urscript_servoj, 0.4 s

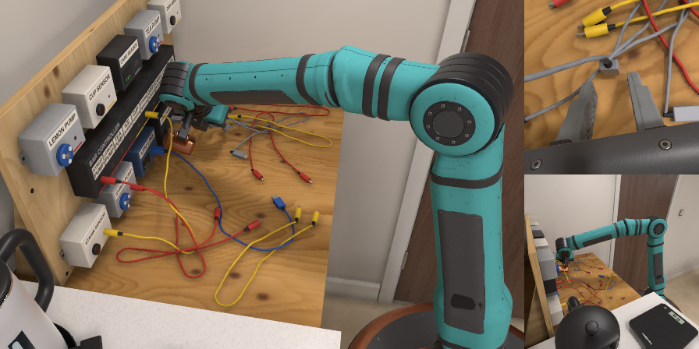R joints 43 10 98 -39 70 -85, 487 -579 51, -34 -49 -80, -82 57 0, 32. Camera 555 428 738, -13 -75 -65, -98 18 -1
servoj([0.7533, 0.1788, 1.7188, -0.6748, 1.2213, -1.4905])
rq_move(181)

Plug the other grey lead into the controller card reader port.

servoj([0.7713, 0.2053, 1.6909, -0.6715, 1.2752, -1.4207])
